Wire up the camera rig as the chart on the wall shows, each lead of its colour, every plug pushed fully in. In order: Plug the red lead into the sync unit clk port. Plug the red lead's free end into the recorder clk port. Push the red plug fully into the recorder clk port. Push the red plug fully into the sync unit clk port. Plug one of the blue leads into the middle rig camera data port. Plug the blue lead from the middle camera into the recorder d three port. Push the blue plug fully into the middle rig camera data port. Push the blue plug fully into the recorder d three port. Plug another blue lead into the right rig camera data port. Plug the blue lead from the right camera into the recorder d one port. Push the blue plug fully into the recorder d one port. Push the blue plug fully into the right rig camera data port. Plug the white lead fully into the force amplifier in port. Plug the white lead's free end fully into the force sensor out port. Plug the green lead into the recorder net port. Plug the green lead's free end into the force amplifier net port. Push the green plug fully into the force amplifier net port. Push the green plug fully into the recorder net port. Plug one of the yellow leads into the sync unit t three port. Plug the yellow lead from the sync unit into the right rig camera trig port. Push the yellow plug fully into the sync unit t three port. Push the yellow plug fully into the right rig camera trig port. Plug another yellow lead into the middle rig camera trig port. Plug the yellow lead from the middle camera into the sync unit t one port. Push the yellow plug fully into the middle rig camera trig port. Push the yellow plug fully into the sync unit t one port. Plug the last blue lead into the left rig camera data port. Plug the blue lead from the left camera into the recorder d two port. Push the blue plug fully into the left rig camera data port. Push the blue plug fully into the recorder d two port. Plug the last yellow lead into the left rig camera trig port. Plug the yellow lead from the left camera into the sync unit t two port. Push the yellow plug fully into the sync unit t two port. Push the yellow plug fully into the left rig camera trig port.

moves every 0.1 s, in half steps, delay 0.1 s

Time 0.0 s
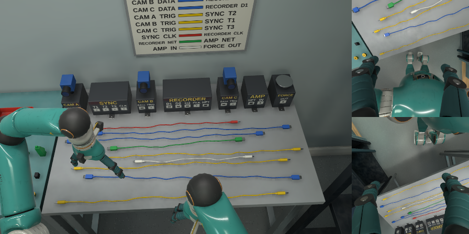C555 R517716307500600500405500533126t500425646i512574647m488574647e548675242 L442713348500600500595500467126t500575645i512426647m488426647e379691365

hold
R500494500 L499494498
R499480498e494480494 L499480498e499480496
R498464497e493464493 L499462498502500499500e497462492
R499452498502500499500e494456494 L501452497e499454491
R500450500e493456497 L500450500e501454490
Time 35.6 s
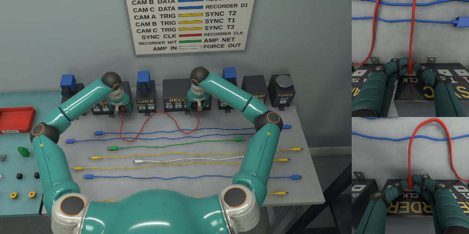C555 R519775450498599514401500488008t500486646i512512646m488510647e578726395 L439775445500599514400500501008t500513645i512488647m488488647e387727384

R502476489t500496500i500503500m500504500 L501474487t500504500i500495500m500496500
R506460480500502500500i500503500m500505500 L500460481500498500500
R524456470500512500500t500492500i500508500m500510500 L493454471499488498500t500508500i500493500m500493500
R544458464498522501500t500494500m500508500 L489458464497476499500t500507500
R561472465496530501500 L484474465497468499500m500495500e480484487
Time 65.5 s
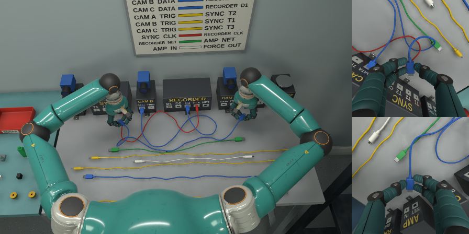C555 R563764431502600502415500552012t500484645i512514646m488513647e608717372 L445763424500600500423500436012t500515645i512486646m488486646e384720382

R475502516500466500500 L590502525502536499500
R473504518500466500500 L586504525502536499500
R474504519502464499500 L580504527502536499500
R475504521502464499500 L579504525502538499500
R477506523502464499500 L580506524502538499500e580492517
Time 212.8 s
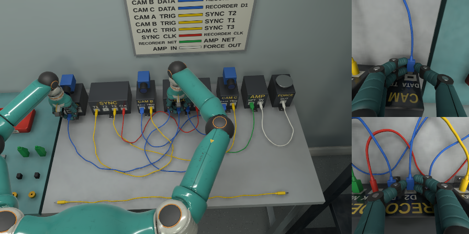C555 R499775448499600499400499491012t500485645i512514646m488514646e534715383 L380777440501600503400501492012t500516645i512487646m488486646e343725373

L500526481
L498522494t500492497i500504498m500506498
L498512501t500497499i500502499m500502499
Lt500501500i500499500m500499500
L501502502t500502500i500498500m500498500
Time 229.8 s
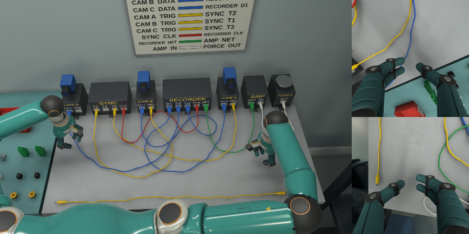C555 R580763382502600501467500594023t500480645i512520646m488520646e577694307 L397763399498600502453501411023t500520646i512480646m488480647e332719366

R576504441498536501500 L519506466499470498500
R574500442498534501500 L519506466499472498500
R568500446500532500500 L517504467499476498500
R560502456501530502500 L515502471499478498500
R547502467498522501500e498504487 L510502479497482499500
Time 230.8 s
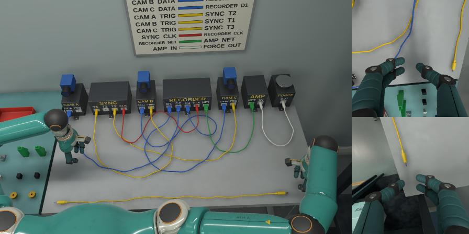C555 R608764361500600500512500599023t500480645i512520646m488520646e575692295 L404764386500600500488500401023t500520646i512480646m488480647e333719367

B499501501
B491500507
B476499519
B461499532
B451498540
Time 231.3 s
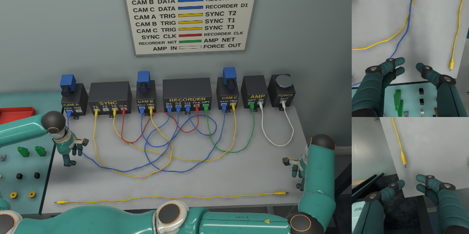C555 R606764362500600499509501600023t500480645i512520646m488520646e575692294 L401765382500600499490499400023t500520646i512480646m488480647e331719359

L499498496502500499500 B449498541
B454498537
B466499528
R501502504 B482499515
hold
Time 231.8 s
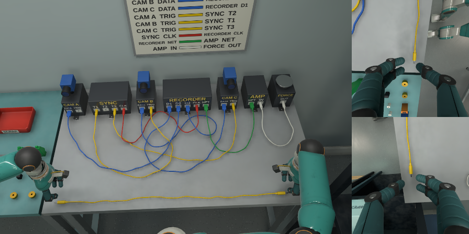C555 R597763357500600500496500600023t500480645i512520646m488520646e575692288 L392764349500600500504500400023t500520646i512480646m488480647e325719319

hold
hold
hold
hold
hold
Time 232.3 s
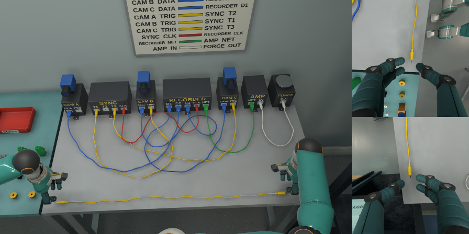C555 R597764358500600500495500600023t500480645i512520646m488520646e575692288 L391765349500600500505500400023t500520646i512480646m488480647e325719317

hold
R497516499 L500516500
R497534499 L499534498
R497546499 L499544496
R497550499 L499548496
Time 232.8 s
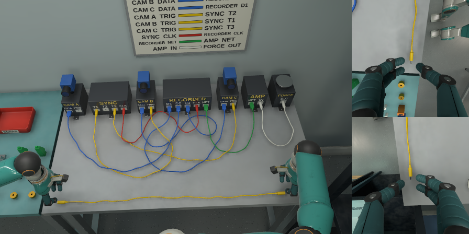C555 R596767358500600500495500600023t500480645i512520646m488520646e576692288 L391768348500600500505500400023t500520646i512480646m488480647e324721317

R500550500 L498550494500498500500
R502548499 L498548497
R502538499 L497536499
R501528497 L497526499
R499520498 L500518500
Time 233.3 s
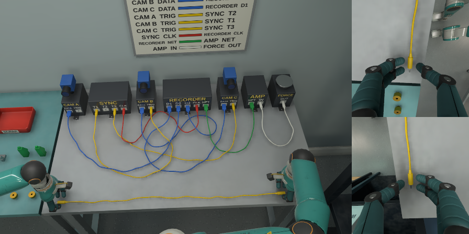C555 R596780358500600500495500600023t500480645i512520646m488520646e576694292 L391780347500600500506500400023t500520646i512480646m488480647e323728315

R500516500 L502514499
R500510500
R500504500 L500504500
Lt500501500
Rt500503500i500497500m500497500 Lt500496500i500504500m500504500
Rt500504500i500496500m500496500
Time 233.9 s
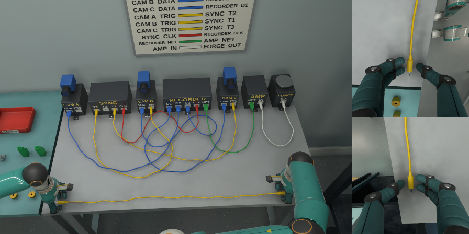C555 R596783358500600500495500600023t500480645i512519646m488520646e576694293 L391783347500600500506500400023t500520645i512480646m488480646e323729315

Lt500495500i500504500m500504500
Rt500504500i500496500m500496500 Lt500495500i500505500m500505500
Rt500504500i500496500m500496500 Lt500495500
Rt500504500 Lt500495500i500505500m500504500
Rt500504500i500496500m500496500 Lt500495500i500505500m500505500
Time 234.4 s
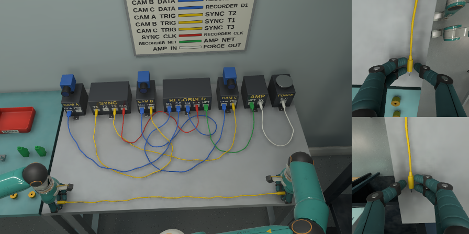C555 R596783357500600500495500600014t500484645i512514646m488515646e576694293 L391783347500600500506500400012t500515645i512486646m488486646e323729315

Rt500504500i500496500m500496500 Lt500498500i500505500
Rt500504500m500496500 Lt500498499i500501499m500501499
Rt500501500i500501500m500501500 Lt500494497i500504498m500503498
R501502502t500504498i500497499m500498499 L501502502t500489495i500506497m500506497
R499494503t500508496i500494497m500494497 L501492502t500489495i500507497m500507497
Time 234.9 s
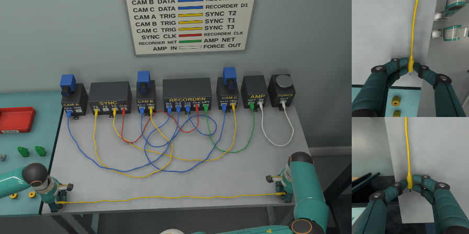C555 R596783357500600499495501600008t500486646i512512647m488512647e576694293 L391783347500600500506500400008t500513645i512489646m488488646e323729315

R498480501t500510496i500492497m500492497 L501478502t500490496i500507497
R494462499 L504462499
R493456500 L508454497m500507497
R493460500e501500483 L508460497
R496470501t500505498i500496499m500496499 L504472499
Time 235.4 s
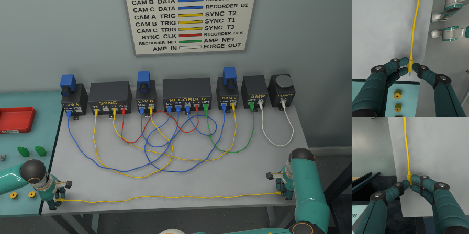C555 R595776358500600500495500600000t500493643i512507645m488507645e576693290 L392776347500600500506500400006t500512645i512489646m488489646e324726316

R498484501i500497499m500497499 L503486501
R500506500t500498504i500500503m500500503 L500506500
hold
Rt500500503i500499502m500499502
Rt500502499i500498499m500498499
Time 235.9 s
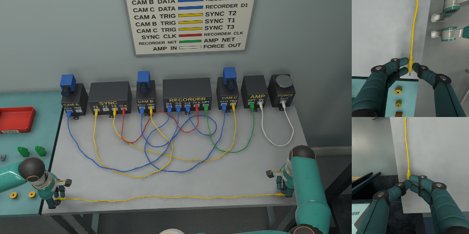C555 R595774358500600500495500600000t500494645i512506646m488506646e576693289 L392773347500600500506500400006t500512645i512489646m488489646e325725316

Rt500507497i500494498m500494498
Rt500509496i500493497m500493497
Rt500510495i500491496m500491496
R505494497t500506496i500495497m500495497
R510486493500502500500t500496499i500504499m500504499
R510486493t500486501i500514501m500514501
R505492497t500484501i500516501m500516501
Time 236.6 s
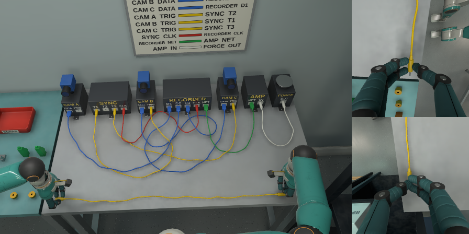C555 R596772357500600500495500600000t500495644i512504645m488504645e576693288 L392773347500600500506500400006t500512645i512489646m488489646e325725316

hold
hold
hold
hold
hold
hold
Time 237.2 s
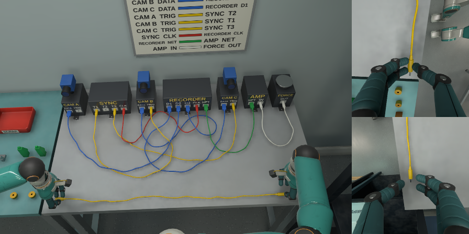C555 R596771357500600500496500600023t500479645i512520646m488520646e576692288 L392773347500600500506500400006t500512645i512489646m488489646e325725316

hold
hold
R503502501
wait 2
R500502500
R498516501
R496530501501502502500
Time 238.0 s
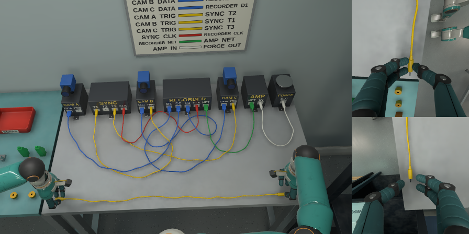C555 R597772357500600500496500600023t500479645i512520646m488520646e576693288 L392773347500600500506500400006t500512645i512489646m488489646e325725316

R496540501
R497542499
R498536501
R501526502
R503518501502502499500
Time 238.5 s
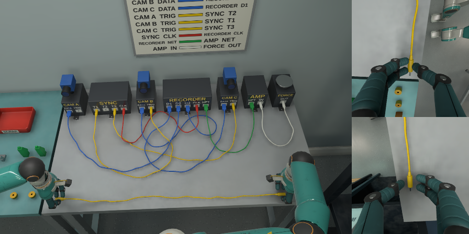C555 R596782357499600500497500600023t500479645i512520646m488520646e576694291 L392773347500600500506500400006t500512645i512489646m488489646e325725316

R501514497
hold
Rt500503501i500496501m500496501 L500500500t500491497i500508497
Ri500496500m500496500
R499510498t500504500i500495500m500495500
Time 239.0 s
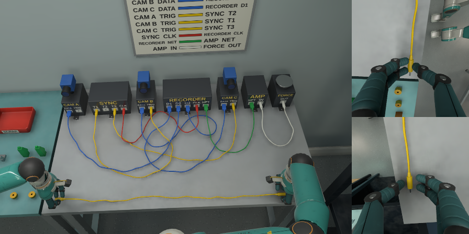C555 R596783357500600501498499600021t500480645i512519647m488519647e576694291 L392773347500600500506500400006t500512645i512489646m488489646e324725316

Rt500505500i500494500m500494500
hold
R499510503t500504500i500495500m500495500
Rt500504500i500495500m500495500
Rt500505500i500495500m500495500
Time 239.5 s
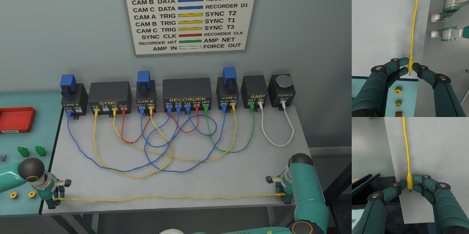C555 R596783357500600501498499600010t500484645i512512647m488512647e576694292 L392773347500600500506500400006t500512645i512489646m488489646e324725316

Rt500499500i500495500m500495500
Rt500502499i500498499m500498499
R500508500t500507497i500496498m500496498
R500498500t500512496i500494497m500494497
R498482501
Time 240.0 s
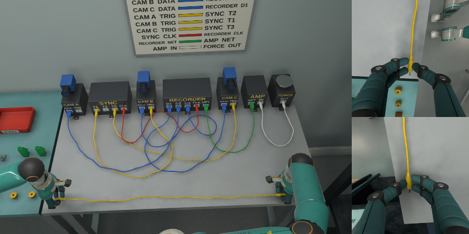C555 R596783357500600500498500600007t500485645i512509646m488509646e576694292 L392773347500600500506500400006t500512645i512489646m488489646e324725316

R497466502i500493497m500493497
R493458500t500510496i500492497m500492497
R494462499
R496472501e501502490
R497484499
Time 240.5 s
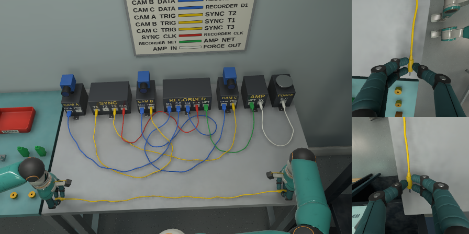C555 R595774357500600501498499600006t500487645i512509646m488509646e576692289 L392773347500600500506500400006t500512645i512489646m488489646e324725316

hold
hold
hold
R492484503500498500500 L499486503500502500500
R478468507500494500500 L501472504500506500500
R448470512498486501500 L497470509500514500500
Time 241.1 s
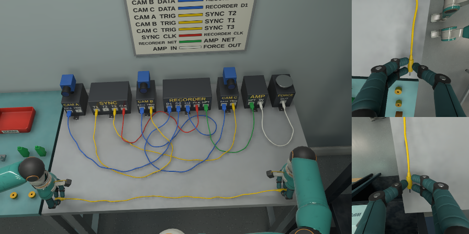C555 R594772357500600501497499600006t500487645i512509646m488509646e576692287 L392772347500600500505500400006t500512645i512489646m488489646e325724316

R418482518498478501500 L494474516500520500500
R401490520500474500500 L494484520500524500500
R396492520500474500500e502504513 L494490520500526500500
R394496521500472500500e504508524 L493492522500526500500
R396498523500472500500e503508534 L491494523500528500500
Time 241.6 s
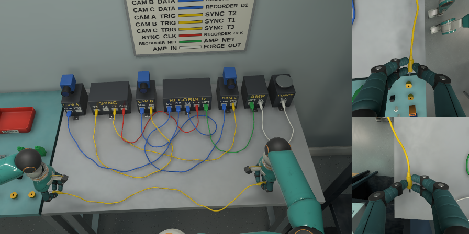C555 R572767361500600500478500597006t500487645i512509646m488509646e575692289 L391766351500600500486500401006t500512645i512489646m488489646e325722318

R397494525499472503500e501508545 L492494524500528500500
R399492528499472503500e501512552 L494494523501528502500
R399492528500472500500 L494494523503528501500
R399494525500472500500 L494496523500528500500
R399498521498474501500 L494498523500528500500
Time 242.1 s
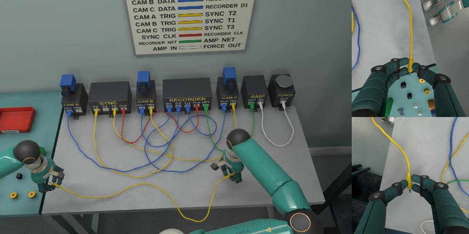C555 R544765368500600500453500588006t500487645i512509646m488509646e575694301 L389765358500600500461500408006t500512645i512489646m488489646e326721319

R399502518501474502500 L494498523500528500500
R401502517501472502500 L494498523500528500500
R401500520500472500500 L494498523500528500500
R397496522498472501500 L494496523502528499500
R397494525499472503500 L493496522502528499500
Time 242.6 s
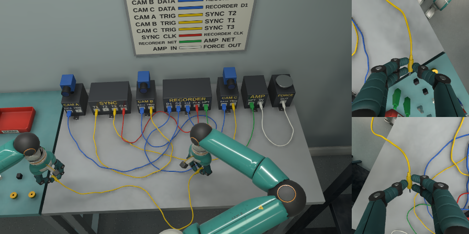C555 R517765373500600500431500573006t500487645i512509646m488509646e571699322 L387764364500600500438500422006t500512645i512489646m488489646e328721321

R398494526501472502500e446514588 L493496522500528500500
R399498528500472500500 L493496522501528502500
R401498527500474500500 L493498522501528502500
R398500524501474502500 L493500522500528500500
R394502524501472502500 L493502522500526500500
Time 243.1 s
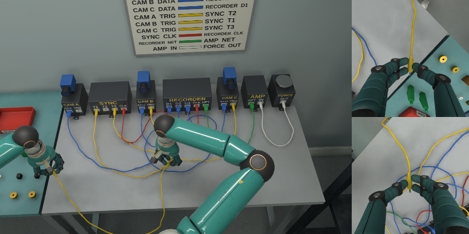C555 R489764380500600499415500552005t500487645i512509646m488509646e555703346 L385763370500600500419500441006t500512645i512489646m488489646e330721322

R391504524500472500500 L494502520500526500500
R393500523500472500500 L494502520500528500500
R395498519501472502500e408504549 L494502520500528500500e505494504
R396496520501472502500 L493502522502528499500
R397496522503472501500 L492502524502528499500
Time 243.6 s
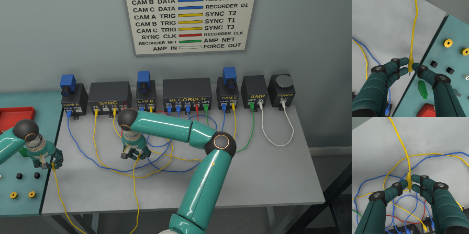C555 R459764386500600499404500528005t500487645i512509646m488509646e531707363 L383764376500600500407500464006t500512645i512489646m488489646e332721324

R400500523503474501500 L492504524500526500500
R404504522500474500500 L495504522501524502500
R411504518500476500500 L496502519501522502500
R419502515501478502500e418502506 L497500517500518500500
R438500512501484502500e436496501 L496500512500514500500
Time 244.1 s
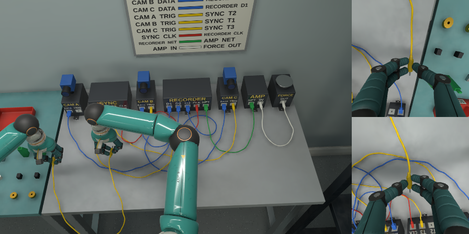C555 R433764391500600499400500504005t500487645i512509646m488509646e504710370 L381764382500600500401500487006t500512645i512489646m488489646e334721326

R461500509501490502500 L497502507500510500500
R482502505501494502500
hold
hold
hold
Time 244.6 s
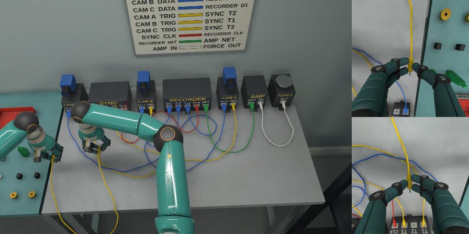C555 R423764393500600499400500494005t500487645i512509646m488509646e494710370 L381765384500600500400500495006t500512645i512489646m488489646e335721326

hold
hold
hold
L503500501
hold
